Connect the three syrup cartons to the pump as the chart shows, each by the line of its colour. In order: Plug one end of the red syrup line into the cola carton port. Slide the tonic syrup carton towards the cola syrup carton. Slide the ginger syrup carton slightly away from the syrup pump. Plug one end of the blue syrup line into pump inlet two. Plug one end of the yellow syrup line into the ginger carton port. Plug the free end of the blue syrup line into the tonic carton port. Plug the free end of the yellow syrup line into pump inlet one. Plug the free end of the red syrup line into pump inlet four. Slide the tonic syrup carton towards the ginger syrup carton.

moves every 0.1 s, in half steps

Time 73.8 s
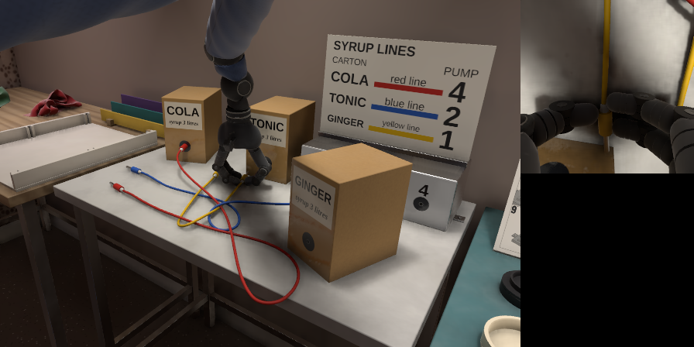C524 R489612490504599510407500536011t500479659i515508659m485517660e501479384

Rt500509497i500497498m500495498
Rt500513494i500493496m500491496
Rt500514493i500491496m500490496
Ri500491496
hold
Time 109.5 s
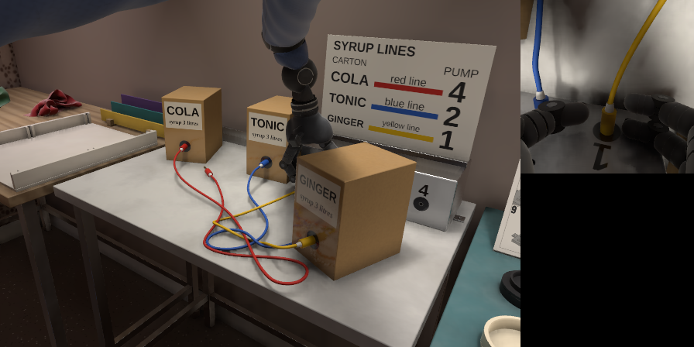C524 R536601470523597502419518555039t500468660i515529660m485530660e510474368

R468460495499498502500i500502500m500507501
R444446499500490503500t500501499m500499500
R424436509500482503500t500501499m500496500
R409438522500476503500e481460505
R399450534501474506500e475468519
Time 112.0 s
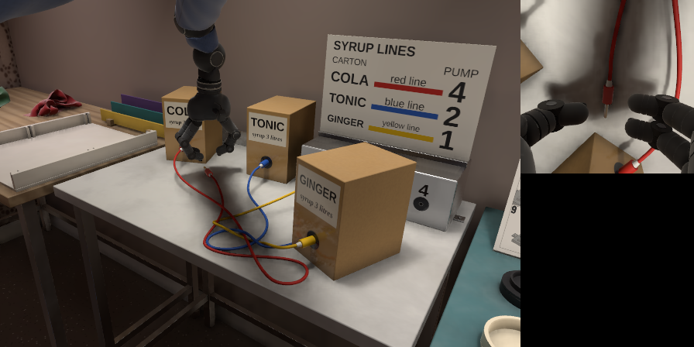C524 R467598501496599510409500458039t500469659i515530660m485530660e490470392

R498544493500504500500i500495500m500495500e505530509
R498544493500504500500t500503500i500495500m500495500e503526510
R495540493m500496500e504528508
R497534495t500502500
R498526499t500500499
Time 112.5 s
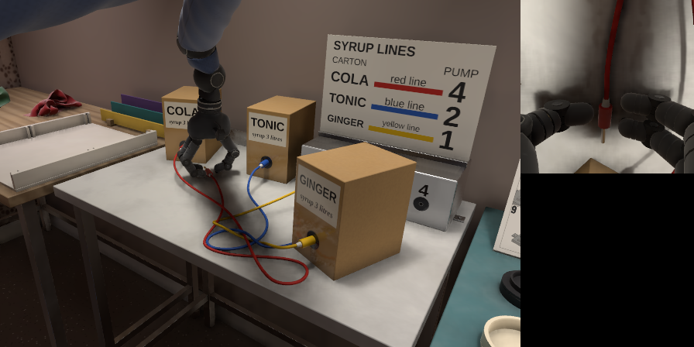C524 R467610500496599510408500460027t500474659i515523660m485523660e492476394

R498518499t500503497i500496498m500496498
R496510499t500500499i500499499m500499499
Rt500503499i500498500m500497499
Rt500500501i500502502m500502501
R500502500t500500501i500503503
Ri500503504m500502501
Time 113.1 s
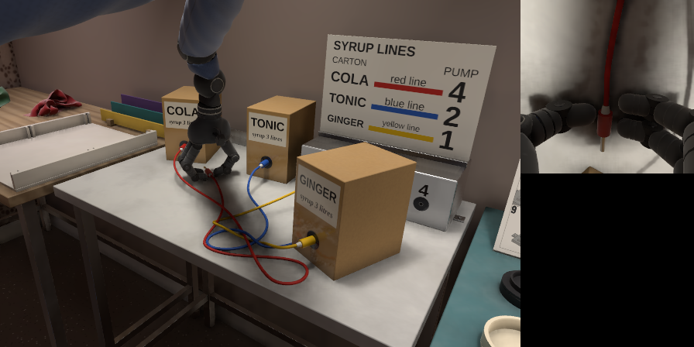C524 R467612500496599510408500460022t500477658i515521658m485522660e492478394

R498502503t500499502i500504504
R498502506
Ri500504504
R498504503i500504504
R498504503
Ri500504504
Rt500504500i500499503m500496500
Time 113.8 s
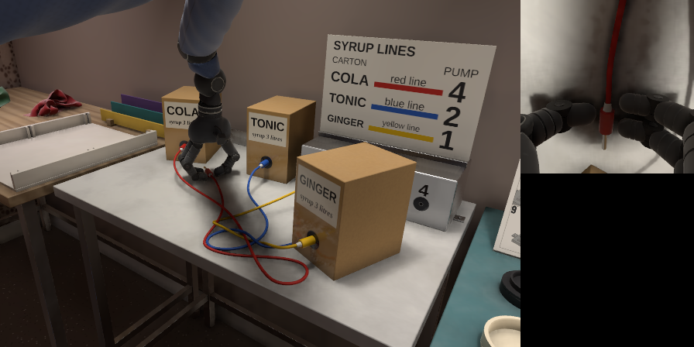C524 R467612501496599510408500460023t500476659i515522659m485522660e491478395

Rt500505500i500497502m500495500
Ri500496501
R498504503501502498500t500504500i500496501m500495500
Ri500497501m500495500
R499502502t500502500i500497502m500495500
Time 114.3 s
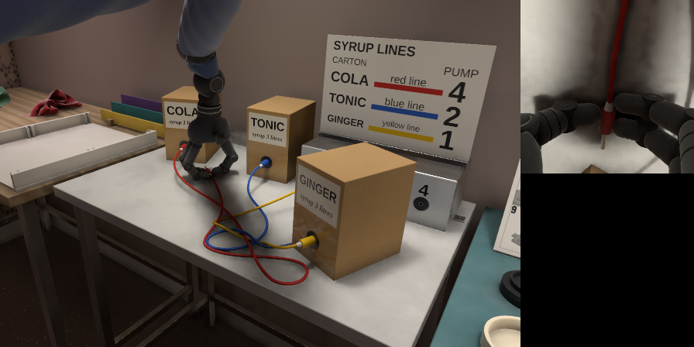C524 R467612501496599510408501461012t500482658i515516658m485516660e491478395

Rt500497500i500497502m500501500
Ri500497501
Ri500497501
Ri500497501
Ri500497502
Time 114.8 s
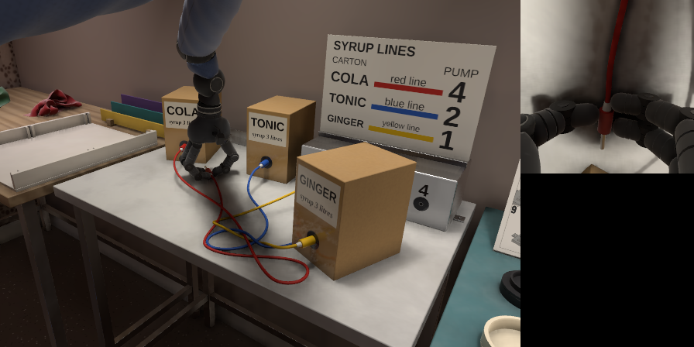C524 R467612501496599510408501461013t500480658i515512658m485517660e491478395

Rt500503500i500501501m500498499
Rt500508497i500497499m500494497
Rt500513494i500494497m500490495
Rt500512493i500492496m500490495
Rt500511494i500492497
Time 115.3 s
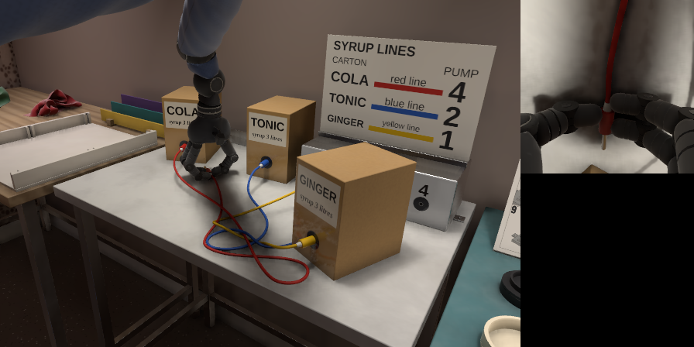C524 R467612501496599510408500461008t500483657i515512658m485515659e491478395

R500500500
hold
R498500499t500511494i500491497m500490496
hold
hold
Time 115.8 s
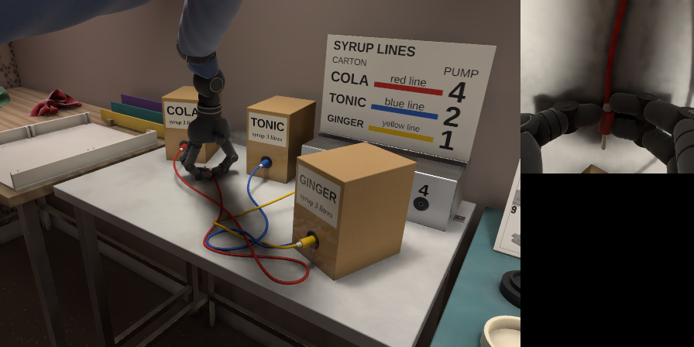C524 R467612501496599510408501461007t500484658i515511658m485515660e491478395

hold
R500500500
hold
R500496500
R500492500
R498484499
R497474500t500511495
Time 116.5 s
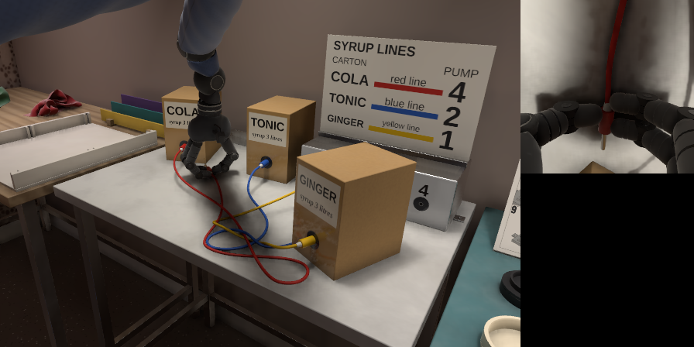C524 R467610501496599510408501461007t500484658i515511659m485514660e491477395

R497466500t500509496i500493497m500493497
R497464500
R497468500m500492497
R497472500
R499478502
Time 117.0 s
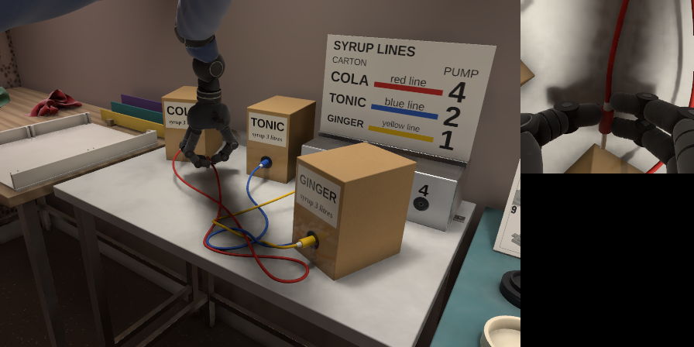C524 R467602501496599511408501461007t500484658i515512660m485515660e491473393

R499486502
R497492500
hold
hold
hold
R503478490499502502500
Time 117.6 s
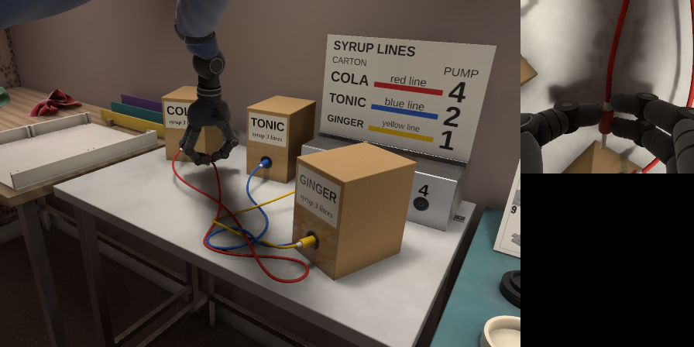C524 R467601501496599510408501461007t500483658i515512660m485515660e491472393

R510456475499504502500e513476474
R533438449499508504500t500510495m500491496e529462447
R554436428497514508500t500509495m500492496e544464425
R576442420495518509500t500510495m500491496e553476414
R589454423495518509500t500511494i500491496m500490495e551488416
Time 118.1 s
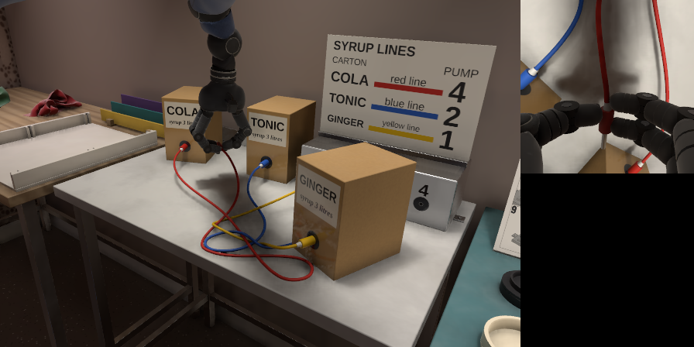C524 R478587487493599509405496470007t500484658i515512660m485515661e500462376

R599460436497518510500t500512493i500490495m500489494e545494424
R604462450497518510500t500513493e534498438
R608464461495518509500t500511494m500490495
R611468466495518509500t500509495i500493496m500492496
R612472471497518510500t500510495i500492496m500491496
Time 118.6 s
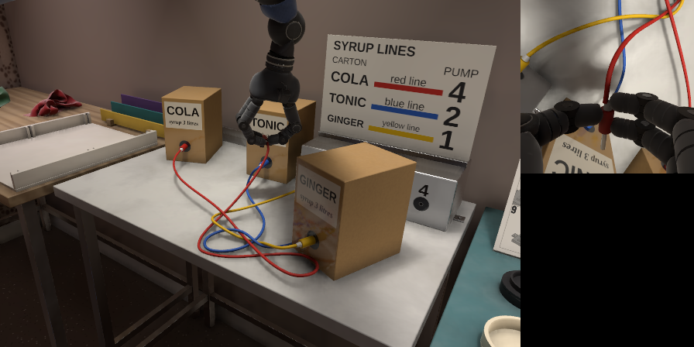C524 R506578473485598509402486486007t500484658i515512660m485514660e509461358

R615476471498518509500t500509495m500492496
R618480471498518509500i500492496
R619480469498520509500e509514495
R616480467498522509500e508514496
R614482460500522510500t500510495m500491496e511520496
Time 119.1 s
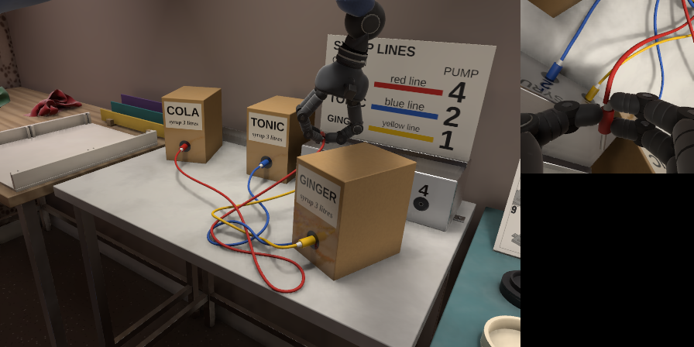C524 R538573465477597512403476504007t500484659i515512660m485514660e513464353

R611486447501522511500t500511494i500490495m500490495
R607488436501524511500t500512493i500489494m500489494
R601490424501528511500t500513493
R590494416503528512500
R577502406504528514500
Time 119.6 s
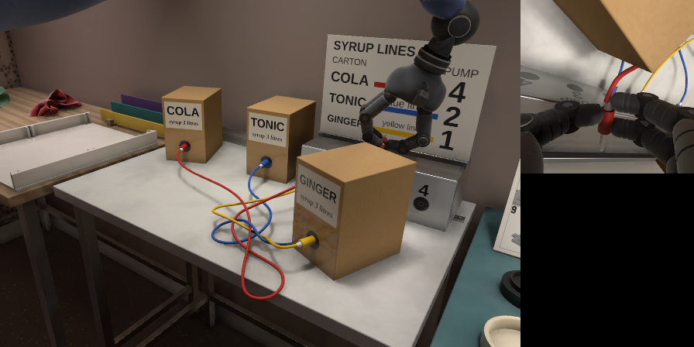C524 R566570446469593520410464526007t500484659i515512661m485514660e519470342

R568514401504530514500
R555532405504530514500
R542550415506526512500
R522576446505520509500e528572433
R506594477505516507500e522578459
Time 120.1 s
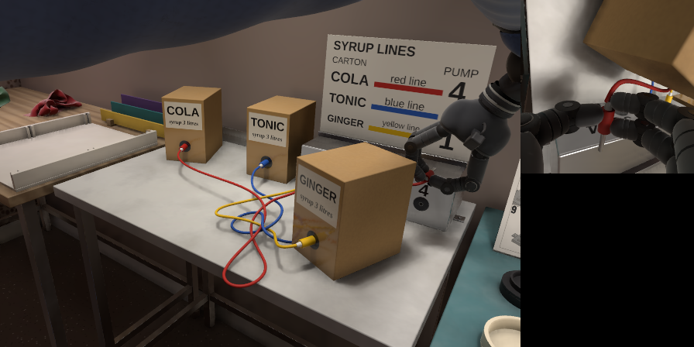C524 R580581425465588534424453545007t500485659i515513661m485514660e528484318

R489598501502510504500e516574490
R482584516502504501500e511562506
R479558519
R483534515
R488512508
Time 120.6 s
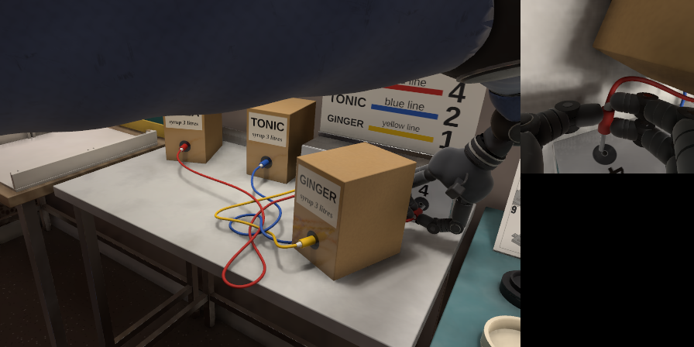C524 R578600426465586536428450548006t500484659i515512661m485514660e531497315

hold
hold
hold
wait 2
R494498501
hold
